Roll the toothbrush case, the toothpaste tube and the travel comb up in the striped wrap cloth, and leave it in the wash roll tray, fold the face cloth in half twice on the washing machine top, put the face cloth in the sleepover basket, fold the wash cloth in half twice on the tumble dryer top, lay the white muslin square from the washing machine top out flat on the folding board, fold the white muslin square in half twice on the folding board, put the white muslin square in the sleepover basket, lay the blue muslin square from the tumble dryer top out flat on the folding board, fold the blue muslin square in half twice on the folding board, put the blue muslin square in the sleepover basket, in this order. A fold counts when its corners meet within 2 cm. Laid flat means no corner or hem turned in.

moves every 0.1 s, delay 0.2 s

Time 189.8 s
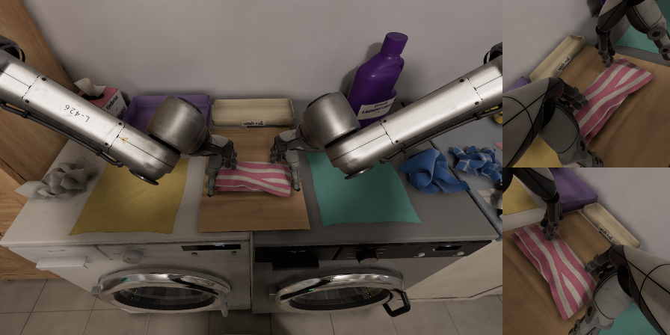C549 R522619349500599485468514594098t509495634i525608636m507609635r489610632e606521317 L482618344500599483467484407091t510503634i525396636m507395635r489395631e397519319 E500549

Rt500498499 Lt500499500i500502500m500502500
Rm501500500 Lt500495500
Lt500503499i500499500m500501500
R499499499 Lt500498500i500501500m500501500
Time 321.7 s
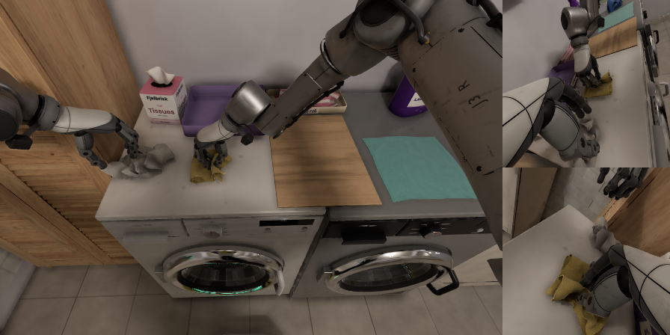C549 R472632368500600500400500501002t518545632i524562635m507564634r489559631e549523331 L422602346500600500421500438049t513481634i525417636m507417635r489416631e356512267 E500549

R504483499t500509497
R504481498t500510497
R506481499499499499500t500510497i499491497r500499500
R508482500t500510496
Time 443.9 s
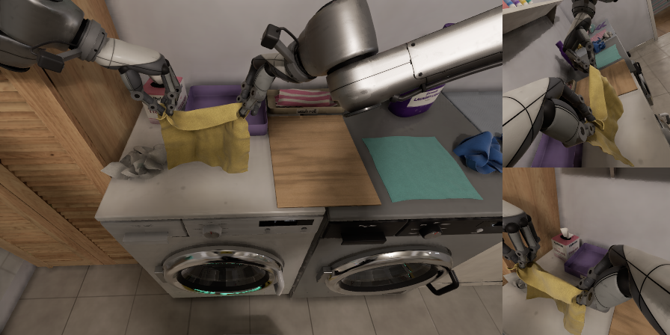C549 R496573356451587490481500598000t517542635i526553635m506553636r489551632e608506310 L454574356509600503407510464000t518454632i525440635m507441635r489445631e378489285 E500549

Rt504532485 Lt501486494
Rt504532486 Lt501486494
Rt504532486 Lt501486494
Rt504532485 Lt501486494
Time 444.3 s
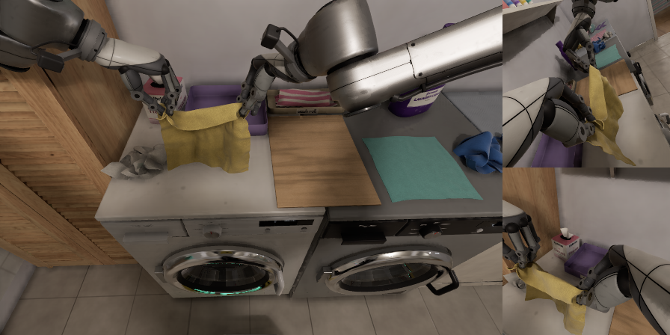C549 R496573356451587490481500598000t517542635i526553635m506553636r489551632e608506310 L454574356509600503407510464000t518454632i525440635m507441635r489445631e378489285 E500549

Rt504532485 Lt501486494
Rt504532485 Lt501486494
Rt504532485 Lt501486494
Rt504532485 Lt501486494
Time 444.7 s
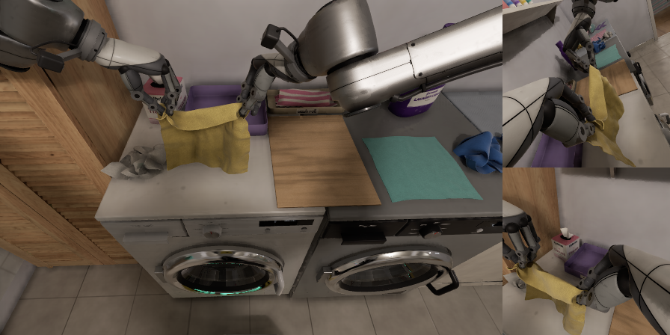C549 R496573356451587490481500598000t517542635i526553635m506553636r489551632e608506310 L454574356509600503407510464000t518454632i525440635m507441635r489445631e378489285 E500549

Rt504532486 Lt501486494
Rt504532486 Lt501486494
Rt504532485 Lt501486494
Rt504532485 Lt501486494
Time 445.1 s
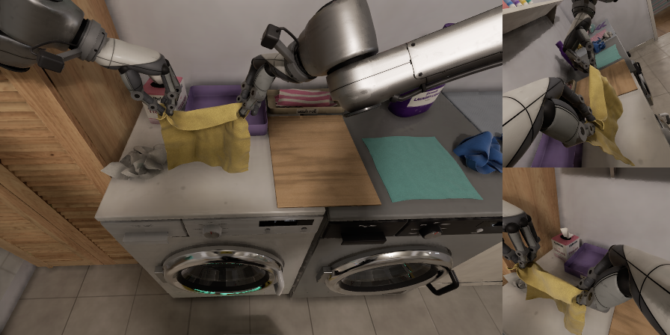C549 R496573356451587490481500598000t517542635i526553635m506553636r489551632e608506310 L454574356509600503407510464000t518454632i525440635m507441635r489445631e378489285 E500549

Rt504532485 Lt501486494
Rt504532485 Lt501486494
Rt504532485 Lt501486494
Rt504532485 Lt501486494
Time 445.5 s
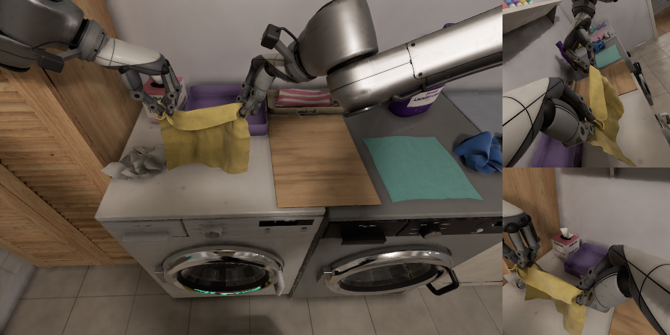C549 R496573356451587490481500598000t517542635i526553635m506553636r489551632e608506310 L454574356509600503407510464000t518454632i525440635m507441635r489445631e378489285 E500549

R501503494t504532486 L501503494t501486494
R502509487501499500500t504532486e502508502 L502509487t501486494e493510500
R502514483t504532485e504512503 L502514482501501500500t501486494e488515499
R502516482t504532485 L502516481t501486494e488516499
R502519485t504532485 L502519485t501486494e490517503
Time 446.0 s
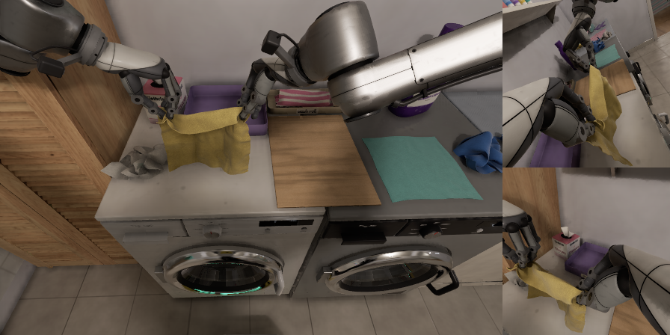C549 R496575353452587491481500598000t517542635i526553635m506553636r489551632e609507310 L454576353509600503407509464000t518454632i525440635m507441635r489445631e377490284 E500549

R501522489t504532485 L502521491t501486494e492519507
R501523495t504532485 L501522496t501486494e494520510
R501523500t504532486 L500522500t501486494e495522512
R501521506t504532486 L500520505t501486494e497521514
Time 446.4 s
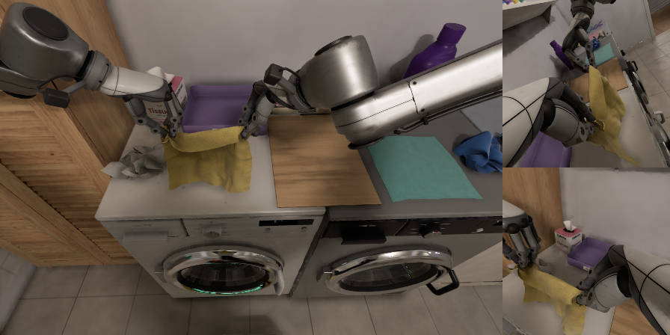C549 R497583348452587491480499598000t517542635i526553635m506553636r489551632e611514312 L455584348509600504407510465000t518454632i525440635m507441635r489445631e372497285 E500549

R500519511t504532485 L501518510t501486494e499521516
R501518514t504532485 L501517514t501486494e502520517
R501518515t504532485 L501517515t501486494e503519516
R501517516t504532485 L501517515t501486494e504518516
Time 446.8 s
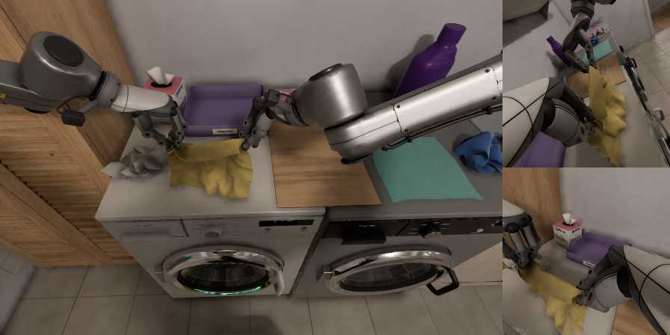C549 R497593350452587491480500598000t517542635i526553635m506553636r489551632e610522315 L455593350509600503407510465000t518454632i525440635m507441635r489445631e371505290 E500549

R501515516t504532486 L500516516t501486494e505516516
R501515517t504532486 L500515517t501486494e505517516
R500515517t504532485 L501515517t501486494
R500515517t504532485 L500515518t501486494
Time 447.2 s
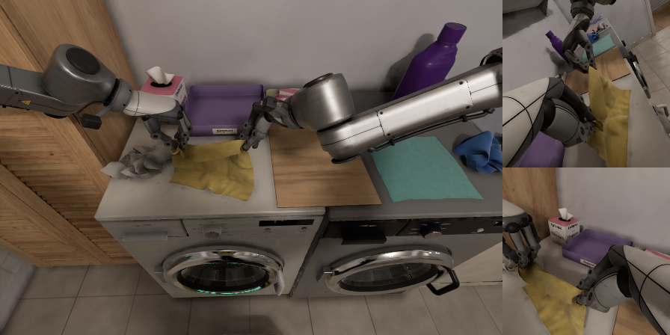C549 R497600357452587490480500598000t517542635i526553635m506553636r489551632e609528317 L455601357509600503407510465000t518454632i525440635m507441635r489445631e372512296 E500549

R500515517t504532485 L500515517t501486494
R501515517t504532485 L500515517t501486494
R501514517t504532486 L501515517t501486494
R501514517t504532486 L501515517t501486494
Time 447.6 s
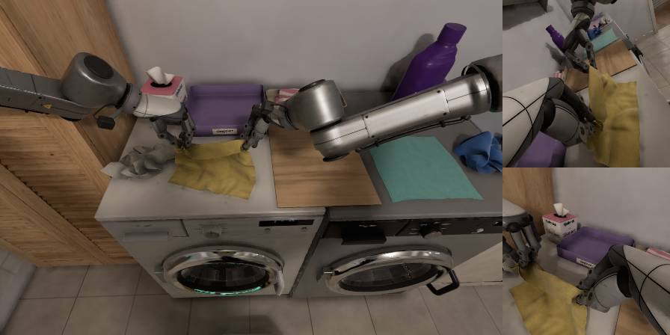C549 R497607365452587490480500598000t517542635i526553635m506553636r489551632e607533320 L455608365509600503407510465000t518454632i525440635m507441635r489445631e374519301 E500549

R501515517t504532485 L501514517t501486494
R501515518t504532485e490512506 L500514518t501486494
R500515517t504532485e490511506 L501515518t501486494
R501514517t504532485e489510506 L501515517t501486494
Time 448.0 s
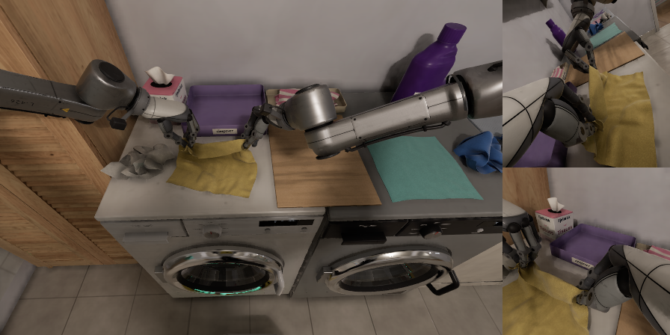C549 R497614373452587490480500598000t517542635i526553635m506553636r489551632e604539322 L455615373509600503407510465000t518454632i525440635m507441635r489445631e377525307 E500549

R501514517t504532486 L501514517t501486494
R501515518t504532486 L501515517t501486494
R502515518t504532485 L501516517t501486494
R501510513t504532485 L500511513t501486494
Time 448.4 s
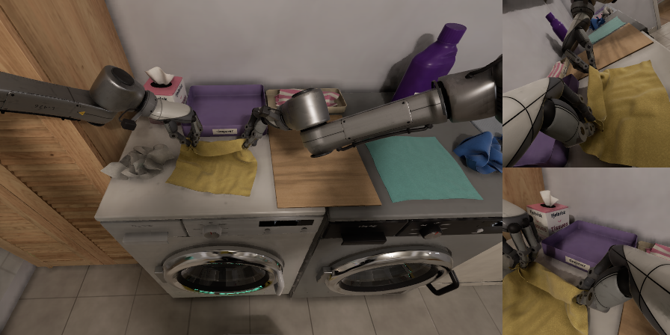C549 R497620381452587490480500598000t517542635i526553635m506553636r489551632e600543324 L455621381509600503407510465000t518454632i525440635m507441635r489445631e381532312 E500549

R501504505t504532485 Lt501486494
Rt504532485 Lt501486494
R501498498t504532486 Lt501486494
Rt504532486 Lt501486494
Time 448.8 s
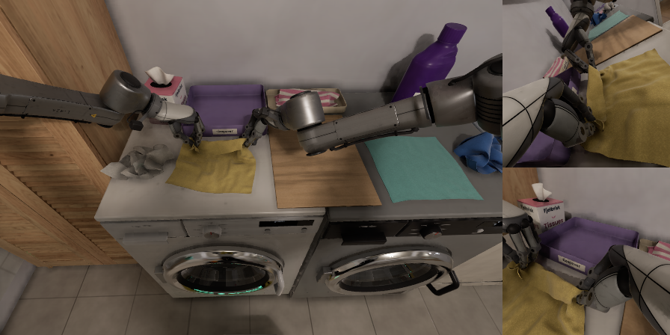C549 R497625386451587490480500598000t517542635i526553635m506553636r489551632e598546325 L455627386509600503407510465000t518454632i525440635m507441635r489445631e384538314 E500549

Rt504532485 Lt501486494
Rt504532485 L501500500t501486494
R500500500t504532485 L501500500t501486494
Rt504532485 Lt501486494
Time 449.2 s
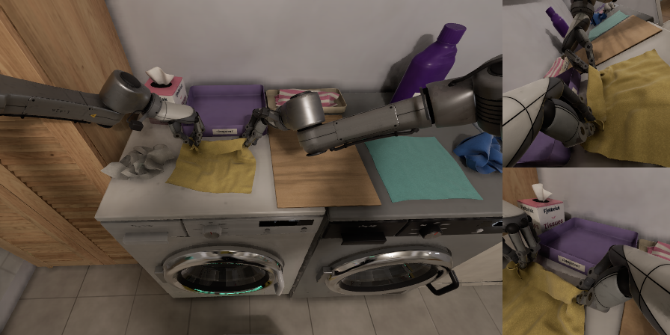C549 R497625386451587491480500598000t517542635i526553635m506553636r489551632e598547325 L455626386509600503407510465000t518454632i525440635m507441635r489445631e384538315 E500549

Rt504532486 L500498499t501486494
Rt504532486 Lt501486494
Rt504532485 Lt501486494
Rt504532485 Lt501486494
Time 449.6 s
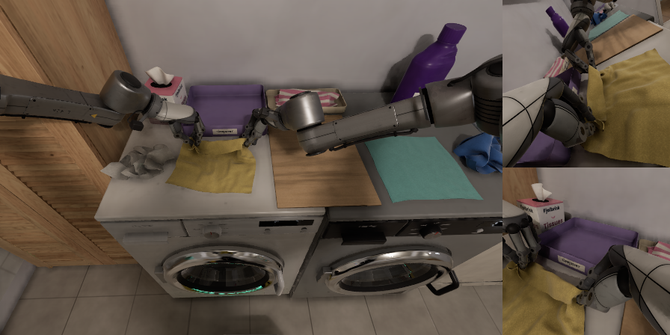C549 R497625387451587491480500598000t517542635i526553635m506553636r489551632e598547325 L455626386509600503407510465000t518454632i525440635m507441635r489445631e384538315 E500549

Rt504531486i494484492 Lt501487495i498510496m499504498
Rt502520492i497495498m500497497r500506500 Lt500494497i499505498m499500499r499496501
Rt500501497i500509501m500511500r500513500 Lt498507501i499495500m500492501r499488501
Rt498489499i499516500m500515499r500516500 Lt497515502i500489500m500488501r500490500
Rt498485500i500516499m500513499r500510500 Lt497517502i500488501r500488499
Ri499512499m500509499r500509500 Lt498511501i500493501m500495500
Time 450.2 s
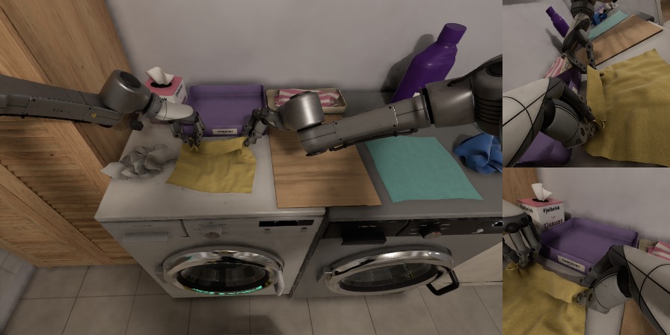C549 R497625387451587491480500598000t517544633i526558636m507560636r489560632e598547325 L455626387509600503407510465003t517457633i524438635m506436635r488437632e384538315 E500549

Rt499496500i499505500m500504500 Lt499504500i500498500
Ri499500500
hold
hold
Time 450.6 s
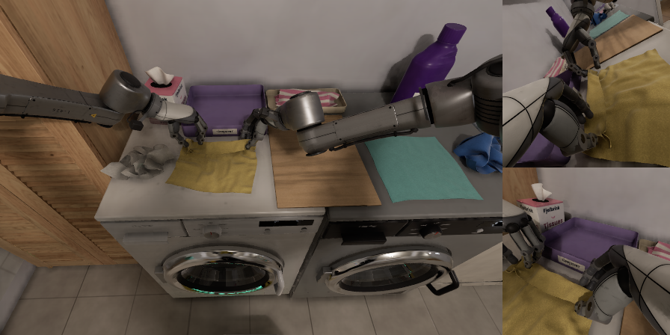C549 R497625387451587491480500598026t515530634i525572635m507571635r489571632e598547325 L455626387509600503407510465025t515470634i525429635m506429635r488428631e384538315 E500549

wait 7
R501499498 L501499498
hold
hold
R501497499t500499500i500501500m500501500r500501500 L500496499m500499500
R504489498501501498500i500502500 L499484497500497501500t500502500i500498500m500498500r500498500
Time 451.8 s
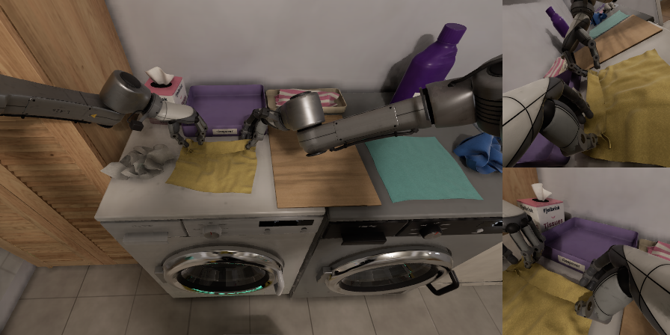C549 R497625386451587491480500598025t515530634i525571635m507571635r489572632e598547325 L455626386509600503407510465025t515470634i525429635m506429635r488428631e384538315 E500549

R507481497501501497500t500498500m500502500r500502500 L497472495500494501500t500501500
R508478494501501495500t500498500i500502500m500502500r500502500 L496472491500490501500t500503500i500497500m500497500r500497500
R507481491501501494500t500498500i500502500m500502500 L496482488500487501500t500502500m500498500
R503486486501502492500t500498500i500502500m500502500r500502500e491473501 L496489487499486501500t500503500i500497500m500497500r500497500
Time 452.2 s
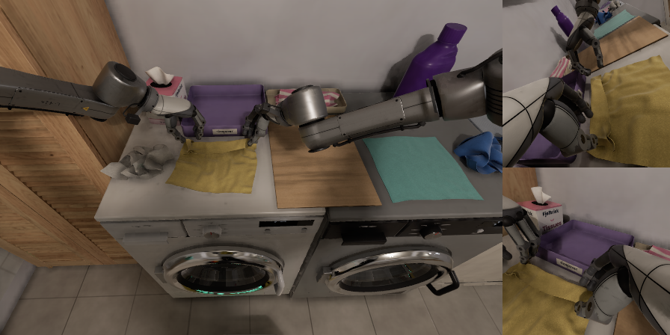C549 R499621386454588492481499598028t515529634i525573635m507573635r489574632e599543324 L454619385508600504409509459028t515471634i525427635m506427635r488426631e383532313 E500549

R501492482501503491500t500498500i500502500m500502500e487474502 L495492488499485502500i500499500r500499500
R499494480501503490500t500497500i500502500m500502500r500502500e484477503 L495493488499484502500t500503500i500498500m500497500r500498500
R498494480501503489500i500502500m500502500r500502500e484478503 L496493487499484502500
R498494480501503489500t500497500i500502500m500502500r500502500 L496493486498484502500t500502500i500497500m500498500r500497500
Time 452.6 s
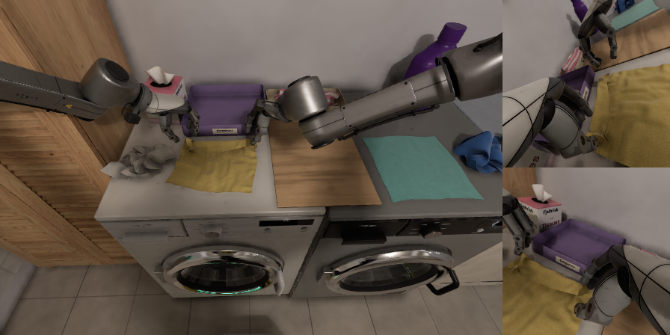C549 R501615380464593495485499599033t515526634i525575635m507575635r489576632e597531324 L452614381505600505420507440034t514474634i525424635m506424635r488424631e381521308 E500549

R499495480501503489500i500502500m500502500r500502500 L496494485498485502500
R499497479501503490500i500502500m500502500 L496499484499485501500t500501500
R497499478501503490500 L496504483499484501500
R495503477501504491500e476490505 L496507483499484501500e509490502
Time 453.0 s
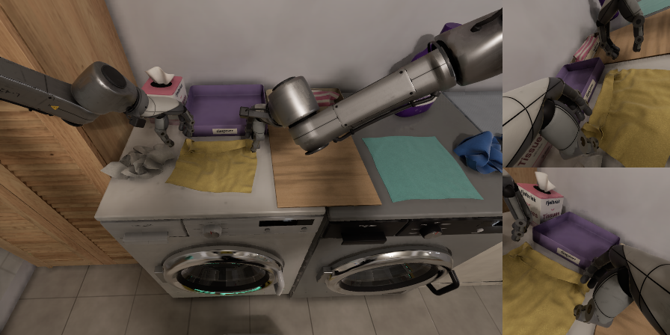C549 R501614373478598498489499599038t514524634i525578635m507578635r489578632e591523325 L450612375503600503436504423039t514476634i525421635m506422635r488421631e384509306 E500549

R494506477501504492500e474494506 L497507483499484501500e504496501
R493508476501504493500e474498506 L496508482499484501500e501501501
R493508476501504493500 L496509482499484501500e500502502
R493508475501504493500 L496508482499484501500e500505503
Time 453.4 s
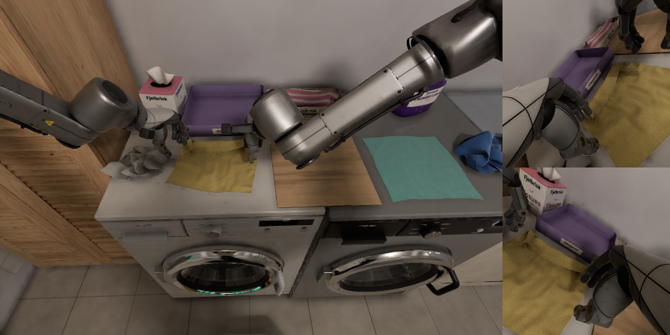C549 R499615364490600501495499600039t514523634i525579635m507579635r489579632e583519327 L448615368502600502456503410039t514477634i525421635m506422635r488421631e386505305 E500549

R494508477501503493500 L497507483499486502500e498508503
R497505485501502495500 L499504489500491502500e499506503
L500501495e501503503
R501500499 Le502501502
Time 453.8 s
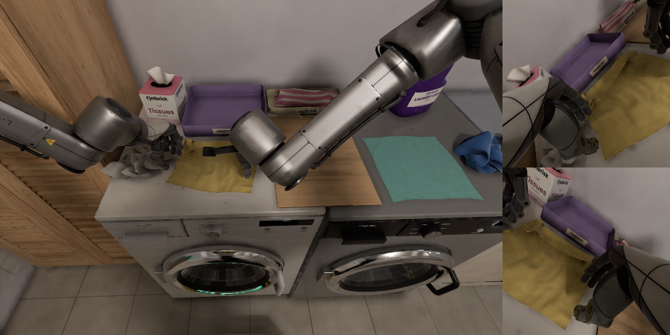C549 R497619354499600503500497600039t514523634i525579635m507579635r489579632e572519329 L446619362500600501476501403039t514477634i525421635m506422635r488421631e384506305 E500549

L502499499
hold
hold
R500506497500502500500 L501507499500502499500
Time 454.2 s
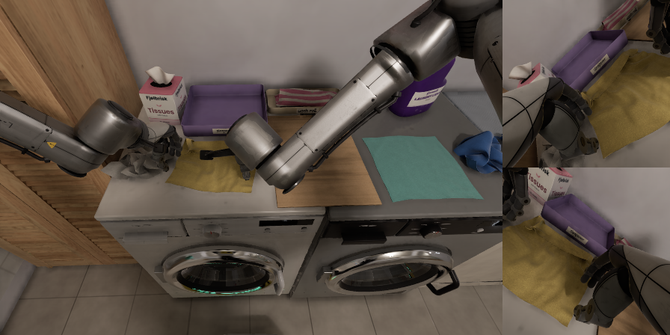C549 R497619354500600503501497600039t514523634i525579635m507579635r489579632e570519330 L445619361499600501478501403039t514477634i525421635m506422635r488421631e384507305 E500549

R499514496499504500500 L502514498500503499500e490524503
R499519496499505500500 L502518498500503499500e487531503
R499518497500505500500 L502518499501503499500e487530502
R500518497 L502517499e489529502
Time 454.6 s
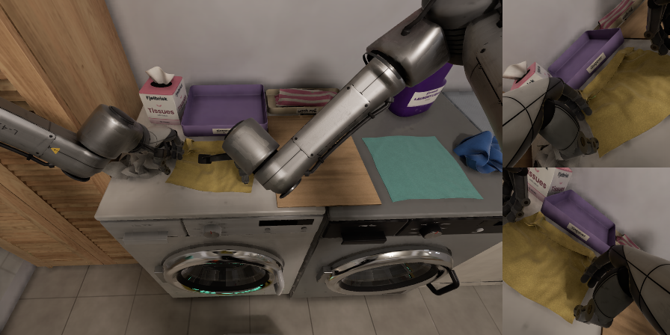C549 R496623353501600502504498600039t514523634i525579635m507579635r489579632e568521331 L446623361500600501475501403039t514477634i525421635m506422635r488421631e382511306 E500549

R502516498 L501515499e491527501
R502509498 L501509498
R501503499
L501499499
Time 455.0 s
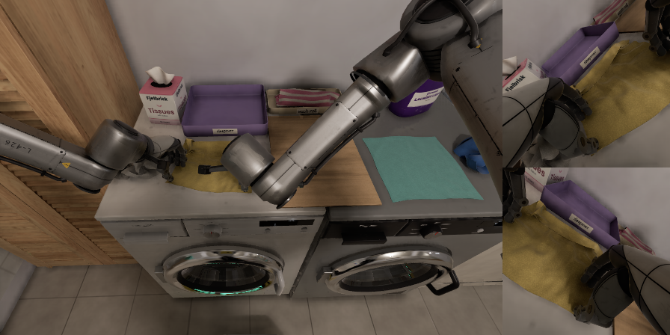C549 R496631352501600502508498600039t514523634i525579635m507579635r489579632e566527332 L446630361501600502473502404039t514477634i525421635m506422635r488421631e378523306 E500549

hold
hold
R501501499 L501501499
R501503499 L501503499
R501505499 L501504499
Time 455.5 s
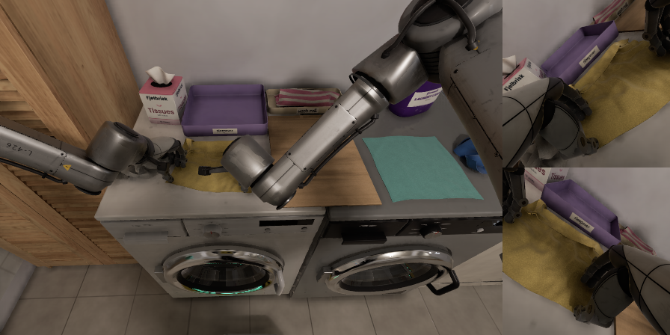C549 R496631353501600502508498600039t514523634i525579635m507579635r489579632e566528332 L446631361501600502473502404039t514477634i525421635m506422635r488421631e377524306 E500549

R501504499 L501504499
R501505499 L501504499
R501504499t500499501
hold
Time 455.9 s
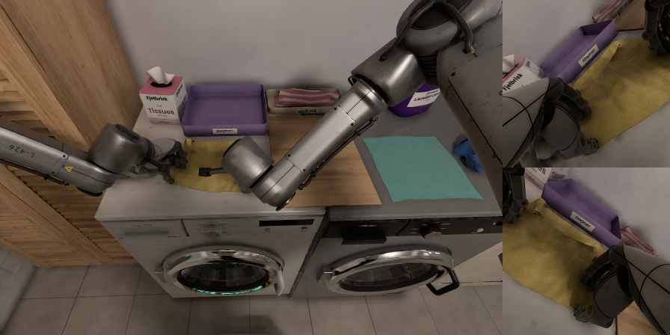C549 R496632353501600502508498600039t514524634i525579635m507579635r489579632e565530333 L446632361501600502473502404039t514477634i525421635m506422635r488421631e377526307 E500549

hold
R501503499t500498501 Lt500501501
hold
R501503499501501500500
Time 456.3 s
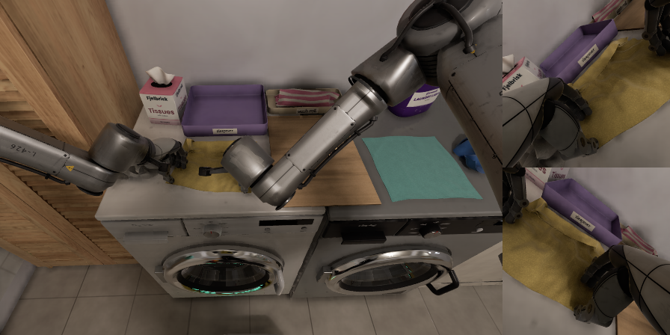C548 R496632353501600502508498600039t514524634i525579635m507579635r489579632e565530333 L446632362501600502473502404040t514477634i525421635m506422635r488421631e377525308 E500549

Rt500497500
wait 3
R501503499499500501500 L501503499499500500500
R501503499498500501500t499497501
L501502499
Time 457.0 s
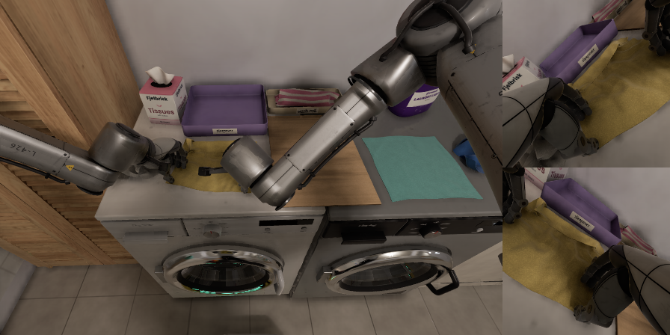C548 R496632353501600502508498600039t514523634i525579635m507579635r489579632e565530333 L446632362501600501473502404040t514477634i525421635m506422635r488421631e377525307 E500549

Rt500500501i500499500m500499500r500498500 L500502498500500500500t500498500i500501500m500501500r500501500
Rt500503499r500497500 L500503498t500496499r500505500
R501503496t501511498i500495500m500497500r500495500 L500503497t501490498i500505499m500502499r500506500
R501503496t502518495i499491498m500495499 L500502496t501484496i499508498m500504499
